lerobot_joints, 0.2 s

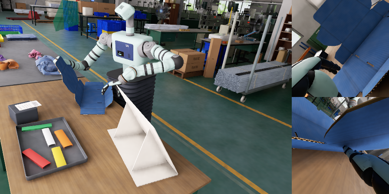R joints 27 29 -1 95 106 -102 -25, 487 -196 835, 7 23 -97, 25 94 24, 25, tips 46 87 63, 22 121 81, 4 129 85. L joints 55 84 -62 121 86 -34 14, 465 222 902, 9 -10 -99, -67 73 -14, 81, tips 13 11 103, 18 -89 104, 4 -90 106. Torso joints 230. Base. Camera 1376 1109 1462, -76 -51 -40, -59 80 10
{"right_j1.pos": 26.9, "right_j2.pos": 29.1, "right_j3.pos": -1.1, "right_j4.pos": 95.0, "right_j5.pos": 106.4, "right_j6.pos": -101.9, "right_j7.pos": -25.3, "right_grip.pos": 31, "right_thumb_x.pos": 46.5, "right_thumb_y.pos": 87.4, "right_thumb_z.pos": 62.5, "right_index_x.pos": 22.2, "right_index_y.pos": 121.0, "right_index_z.pos": 80.9, "right_middle_x.pos": 3.7, "right_middle_y.pos": 128.7, "right_middle_z.pos": 85.4, "left_j1.pos": 55.2, "left_j2.pos": 84.2, "left_j3.pos": -61.6, "left_j4.pos": 120.6, "left_j5.pos": 86.1, "left_j6.pos": -34.2, "left_j7.pos": 14.3, "left_grip.pos": 100, "left_thumb_x.pos": 13.1, "left_thumb_y.pos": 10.7, "left_thumb_z.pos": 103.2, "left_index_x.pos": 17.8, "left_index_y.pos": -88.7, "left_index_z.pos": 104.4, "left_middle_x.pos": 3.8, "left_middle_y.pos": -89.9, "left_middle_z.pos": 105.5, "t1.pos": 229.8, "forward.pos": 0.0, "left.pos": 0.0, "turn_left.pos": 0.0}

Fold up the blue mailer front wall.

{"right_j1.pos": 25.8, "right_j2.pos": 29.3, "right_j3.pos": -2.6, "right_j4.pos": 97.0, "right_j5.pos": 104.5, "right_j6.pos": -101.9, "right_j7.pos": -23.6, "right_grip.pos": 31, "right_thumb_x.pos": 46.8, "right_thumb_y.pos": 87.6, "right_thumb_z.pos": 62.6, "right_index_x.pos": 22.3, "right_index_y.pos": 121.0, "right_index_z.pos": 80.8, "right_middle_x.pos": 3.9, "right_middle_y.pos": 128.3, "right_middle_z.pos": 85.9, "left_j1.pos": 55.1, "left_j2.pos": 84.2, "left_j3.pos": -61.7, "left_j4.pos": 120.6, "left_j5.pos": 86.1, "left_j6.pos": -34.2, "left_j7.pos": 14.3, "left_grip.pos": 99, "left_thumb_x.pos": 13.2, "left_thumb_y.pos": 10.3, "left_thumb_z.pos": 103.4, "left_index_x.pos": 17.8, "left_index_y.pos": -88.9, "left_index_z.pos": 104.4, "left_middle_x.pos": 3.8, "left_middle_y.pos": -89.5, "left_middle_z.pos": 105.5, "t1.pos": 229.8, "forward.pos": 0.1, "left.pos": -0.1, "turn_left.pos": 0.0}
